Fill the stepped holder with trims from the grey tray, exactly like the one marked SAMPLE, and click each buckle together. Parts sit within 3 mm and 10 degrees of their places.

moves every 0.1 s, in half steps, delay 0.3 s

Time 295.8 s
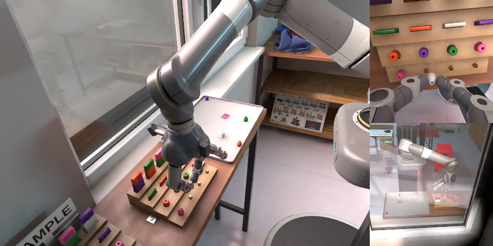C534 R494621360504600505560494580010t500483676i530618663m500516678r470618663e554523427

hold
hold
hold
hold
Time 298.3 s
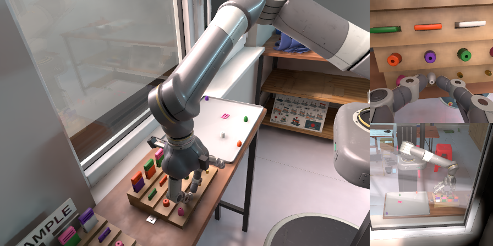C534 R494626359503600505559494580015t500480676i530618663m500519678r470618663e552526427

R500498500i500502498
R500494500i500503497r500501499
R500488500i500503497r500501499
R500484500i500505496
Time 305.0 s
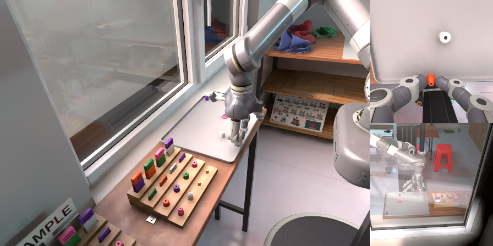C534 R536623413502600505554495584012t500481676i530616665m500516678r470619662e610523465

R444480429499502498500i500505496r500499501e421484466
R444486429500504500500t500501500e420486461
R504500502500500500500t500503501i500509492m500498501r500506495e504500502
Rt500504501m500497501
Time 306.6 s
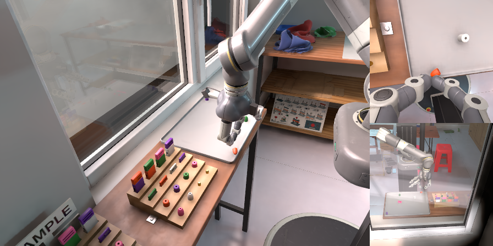C534 R528618402497598518565488575000t500488676i530618663m500510678r470623658e597508450

R506504498523518511500t500495500m500505500e474466440
R504506499524518513500t500499500m500501500e471468435
R503506498522518514500t500495500m500505500e467472433
R503504498521518512500t500499500i500502498m500501500e463478435
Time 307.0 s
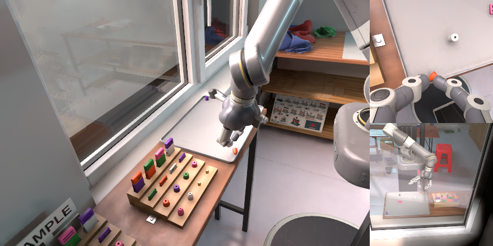C534 R529619402492592538578482560006t500484676i530623658m500514678r470625657e591499436

R504504499523520511500t500495500m500505500e457488437
R502506499523520511500t500499500m500501500
R502506499523518511500t500496500m500504500
R502504499523518511500t500499500m500501500
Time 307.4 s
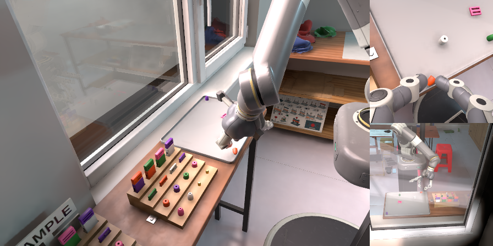C534 R530620402491585552586480547011t500482676i530623659m500516678r470625657e583495422

R503506498523518511500t500496500m500504500
R504506499524518513500t500499500m500501500
R503508500524518513500t500496500m500503500
R502512499523518511500
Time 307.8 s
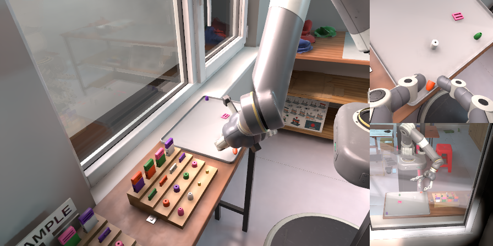C534 R530622402493574567594482530017t500479676i530623659m500519678r470625657e572496410

R500514497521516509500
R499514498519514509500t500499500
R500512497513512508500
R500510500509508506500
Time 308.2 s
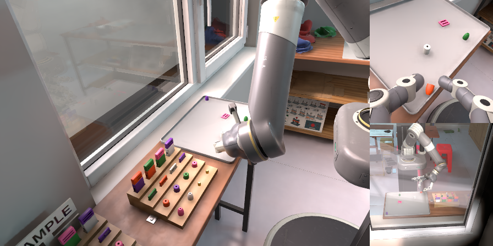C534 R531624403497560580598486514023t500476676i530623659m500522678r470625657e561501398

R500506500507504503500e485514493
Re494508502
hold
hold
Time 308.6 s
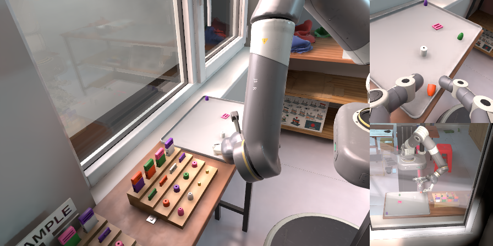C534 R531626403500554584599490507024t500475676i530623659m500522678r470625657e556506393

R514500502498504501500
R527502503497508502500
R533502506495510503500
R535502504495510503500
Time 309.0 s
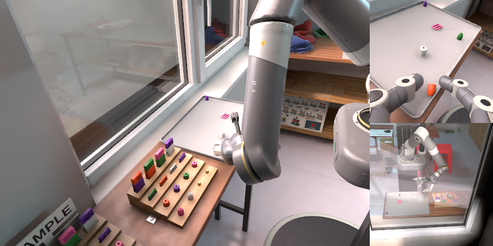C534 R533626403501554584599490505024t500475676i530623659m500522678r470625657e556506394

R531504505496508501500
R522502504496506501500
hold
R503500500
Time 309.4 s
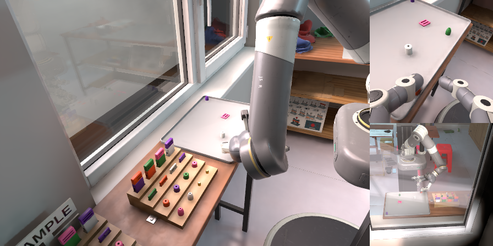C534 R539626404505557582600492499024t500475676i530623659m500522678r470625657e559503394

hold
hold
hold
R500504500e491506504
R500508500e488510504
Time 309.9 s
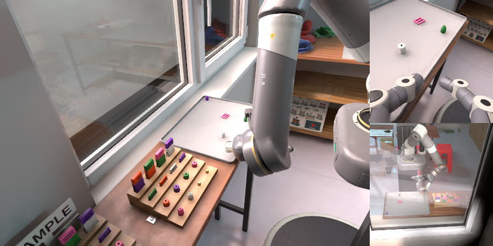C534 R541627404506558581600493498024t500475676i530623659m500522678r470625657e559503395

R500510500
R500508500
R500506500
R500506500
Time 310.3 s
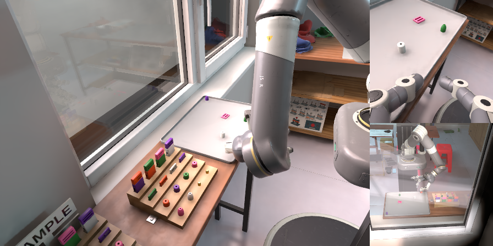C534 R541628404506558581600493498024t500475676i530623659m500522678r470625657e558504395

hold
R500502500
R500502500
hold
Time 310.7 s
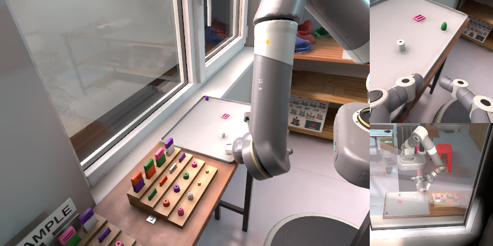C534 R541629404506558581600493498024t500475676i530623659m500522678r470625657e557505395

hold
hold
R496500501
R493498500
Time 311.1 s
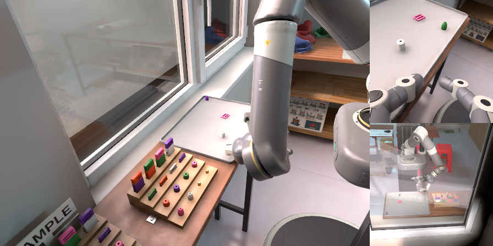C534 R541629404506558581600493498023t500475676i530623659m500522678r470625657e557505395

R491496501
R488496501
R488498501
R490498500
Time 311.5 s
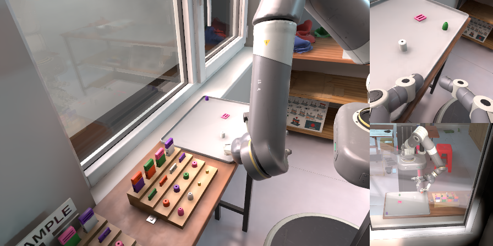C534 R539629404506558581600493498023t500475676i530623659m500522678r470625657e557505395

R490498500
R488500501
R488500501
R488498501
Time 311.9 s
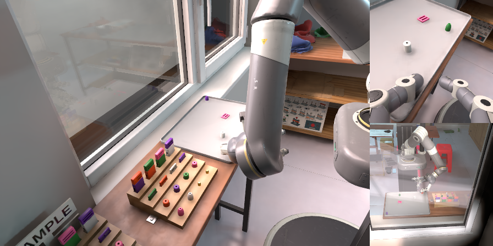C534 R537629404506558581600493498023t500475676i530623659m500522678r470625657e557505395

R488498501
R488500501e493508505
R488502501e493508505
R490502500e495506503
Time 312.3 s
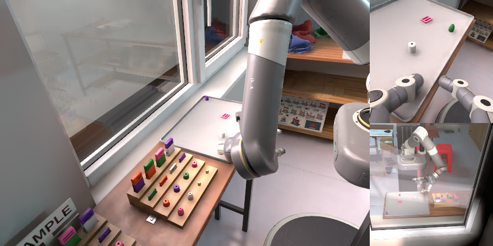C534 R534628404506558581600493498023t500475676i530623659m500522678r470625657e556506395

R490500500
R488500501
R488502501
R490500500
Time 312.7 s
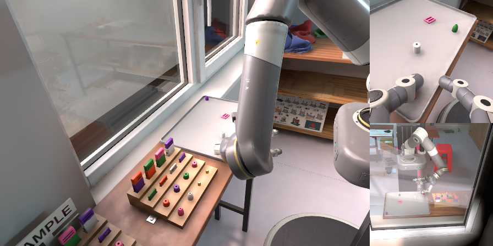C534 R532629404506558581600493498023t500476676i530623659m500522678r470625657e555507396

R490500500
R490500500
R490500500
R493500500
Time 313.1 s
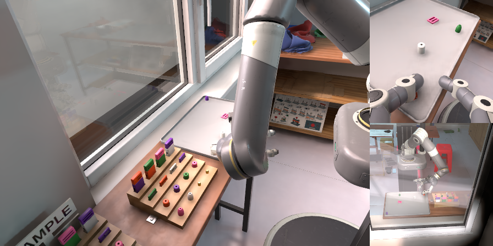C534 R529629404506558581600493498023t500476676i530623659m500522678r470625657e554508396

R497500502
hold
hold
hold
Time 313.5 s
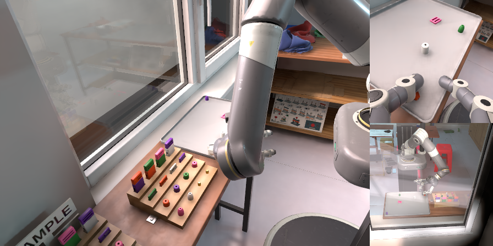C534 R528629404506558581600493498023t500476676i530623659m500522678r470625657e554508396

R500490500501496502500
R502484499501490502500
R502484496498484501500
R499490496497480502500e518484512
